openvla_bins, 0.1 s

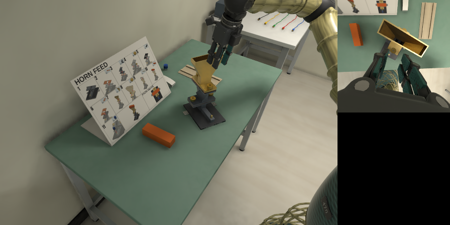R 181 -196 876, -11 60 79, 80 -41 43, 34. Base. Camera 781, 1 -71 -70

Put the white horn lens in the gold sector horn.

118 111 130 126 126 124 87 128 128 128
